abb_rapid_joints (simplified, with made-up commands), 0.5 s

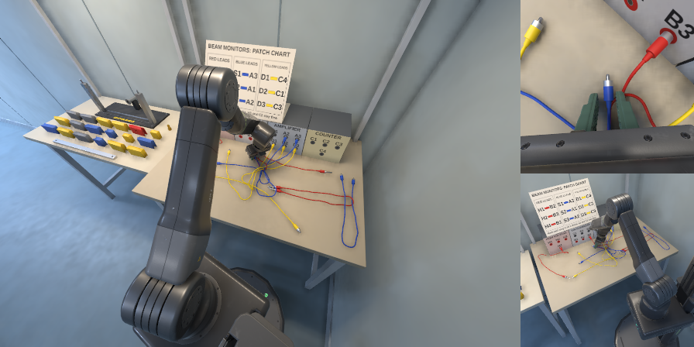R joints 73 57 69 26 40 -64, 255 -616 869, 36 -19 -91, -46 -89 1, 23. Torso joints 494. Base. Head -57 50. Camera -129 -68 1531, 35 -54 -77, -84 -54 0
MoveAbsJ [72.8,57.2,68.7,26.5,39.7,-64.1], v10, fine, tool0;
g_MoveTo 23.4;
Set_torso [494.4];
Set_base [0.0,0.0,0.0];
Set_head [-57.4,50.0];

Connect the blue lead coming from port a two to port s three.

MoveAbsJ [73.1,56.9,68.9,26.7,40.2,-64.3], v10, fine, tool0;
g_MoveTo 0.4;
